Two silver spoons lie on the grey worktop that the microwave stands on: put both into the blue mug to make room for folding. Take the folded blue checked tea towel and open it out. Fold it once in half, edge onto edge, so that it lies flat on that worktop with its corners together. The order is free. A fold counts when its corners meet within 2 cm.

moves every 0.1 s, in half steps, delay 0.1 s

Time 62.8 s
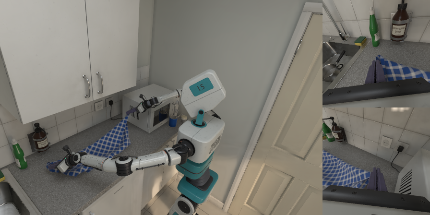C528 R442699590421558521526499597002e564644601 L343737465417554517520500598003e466680427

L501500502
L501500502
hold
hold
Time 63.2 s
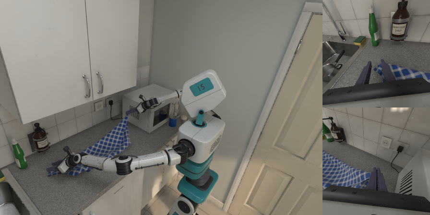C528 R442699590421557522526499597002e564644601 L343737466417553517520500598036e466680428

hold
hold
hold
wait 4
L516486497499504496500
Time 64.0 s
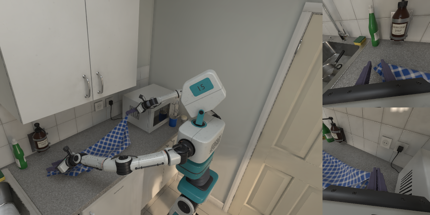C528 R442699590421557522526499597002e564644601 L342737466417553517520500598036e466680428

L534470493495506491500
L551454490494508487500
L567450493495512483500
L586464500493514479500
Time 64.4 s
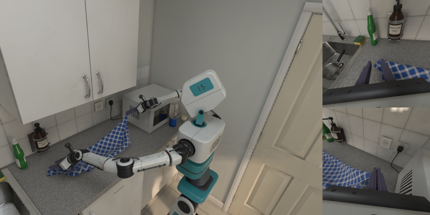C528 R442699590421557522526499597002e564644601 L353728464423561520526502596036e470675416

L604482509493516477500
L613500519493516477500
L619514523493516477500
L622522526492516475500
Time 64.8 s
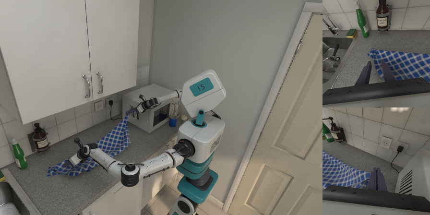C528 R442699590421557521526499597002e564644601 L377727467436573524538502593036e478673404

L620522527492516475500
L613530525491514478500
L604542523493512479500
L582550520496508487500
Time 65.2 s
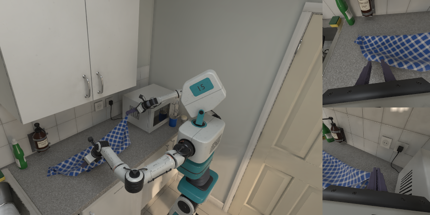C528 R442699590421557522526499597002e564644601 L403734474452584525548501588036e483675399

L560552517
L542546514
L528536510
L514520504
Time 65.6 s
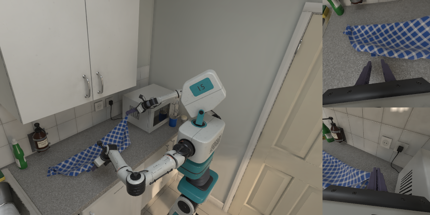C528 R442699590421557522526499597002e564644601 L411742476453585525548501587036e484676397

hold
L502502499
hold
L498502501499500498500
L492510502494502489500
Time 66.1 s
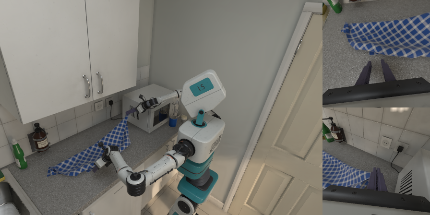C528 R442699590421557522526499597002e564644601 L411744476454585525548501587036e484676397

Re500502500 L484518509489504478500e461484544
Re501496497 L475526514482506470500
R499500503 L469528516478506465500
L470530518481506466500
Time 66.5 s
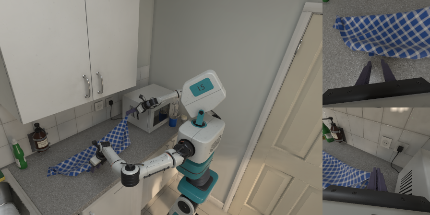C528 R442698590421557522526499597002e564643601 L407749478474595516552500585036e473672412

L467522521486504475500
L465512522492502488500
L464504524
L461500523
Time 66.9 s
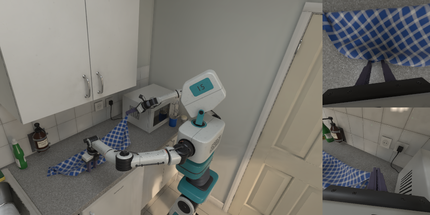C528 R442699590421557522526499597002e564643601 L399752483486599510554499584036e465672429

L459500524
L459500524
L461500523
L466498519
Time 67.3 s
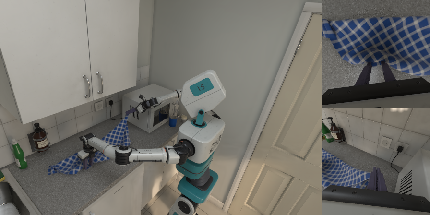C528 R442699590421557522526499597002e564643601 L390752489486599510554499584036e462674442

L477500514
L501498497502500508500
L524496482506500513500
L536492474509498514500
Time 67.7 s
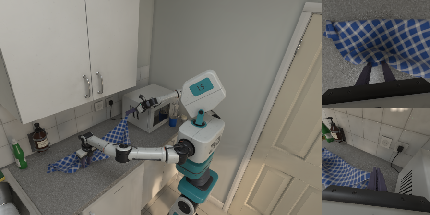C528 R442699590421557522526499597002e564643601 L390752488481598511554500584036e463674437

L537492478510500512500
L536492480510500512500
L533490479507500510500
L523492486504500507500
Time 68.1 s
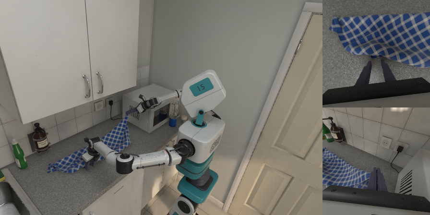C528 R442699590421557521526499597002e564643601 L398750484472594518553500585036e469673419

L510498497503500501500
hold
hold
hold
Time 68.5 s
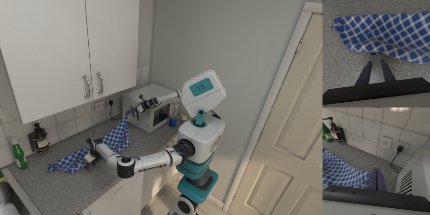C528 R442699590421557522526499597002e564643601 L399749483471594519553499585036e470673417

L500500500
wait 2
L495500497493502498500
L489502497486504494500
L482502497479506492500e478486555
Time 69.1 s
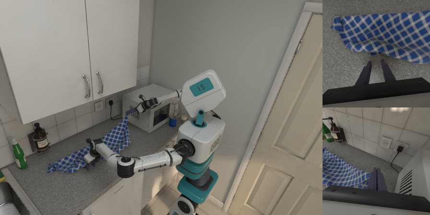C528 R442698590421557522526499597002e564643601 L398749483473595516554502584036e468672421

L478502497474508491500
L475500495474508490500
L477502495474508490500
L475502495472508490500
